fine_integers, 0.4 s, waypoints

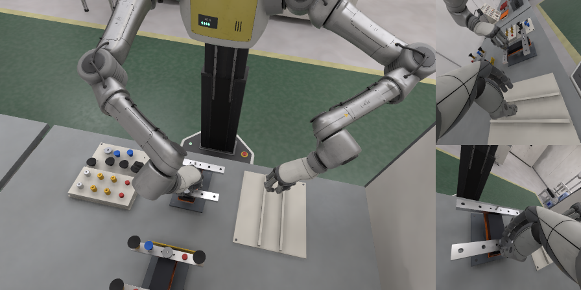R 605 3 105, 0 0 -100, -81 59 0, 22, tips 15 29 134, 26 68 135, 7 67 136, -11 43 70. L 540 296 134, 0 0 -100, -37 93 0, 40, tips 14 -23 134, 26 -79 135, 7 -79 135, -11 -43 71. Base. Camera 968 138 860, -59 -8 -80, -20 98 5
60502,324,10488,-14231,28000,-73,2193,1509,2946,13415,2599,6810,13518,690,6708,13558,-1108,4320,6996,54041,29603,13372,-5986,30819,-29,3959,1404,-2296,13398,2602,-7873,13544,712,-7877,13513,-1100,-4321,7128,0,0,0

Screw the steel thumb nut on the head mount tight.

60620,153,10438,-2425,31332,-75,563,1627,5048,12797,2385,5712,13214,642,5649,13102,-1108,4320,6570,54037,29511,13409,-5985,30815,-10,3955,1422,-2304,13400,2602,-7878,13542,712,-7882,13510,-1099,-4320,7138,6,4,2
